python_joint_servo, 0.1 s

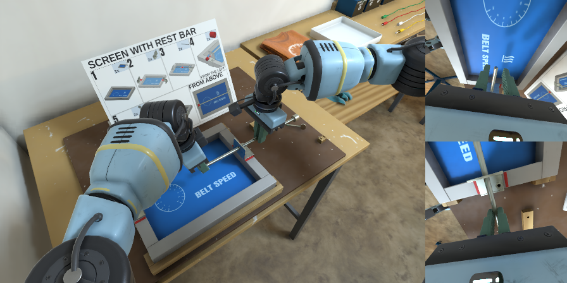R joints 106 10 -96 69 -89 83 -31, 557 -36 957, 0 0 -100, 100 -1 0, 9. L joints 111 36 -101 82 -72 68 126, 558 159 978, -1 -33 -95, 100 -9 3, 28. Torso joints 472. Base. Camera 209 339 1532, 54 -34 -77, -55 -84 -2
right.servo_j([1.852, 0.178, -1.675, 1.196, -1.556, 1.456, -0.541])
right.gripper.move(0.009)
left.servo_j([1.930, 0.625, -1.763, 1.431, -1.255, 1.188, 2.206])
left.gripper.move(0.028)
torso.move(0.472)
base.move(0.000, 0.000, 0.000)

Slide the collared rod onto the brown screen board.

right.servo_j([1.857, 0.203, -1.674, 1.220, -1.555, 1.458, -0.544])
right.gripper.move(0.000)
left.servo_j([1.962, 0.643, -1.786, 1.440, -1.245, 1.199, 2.122])
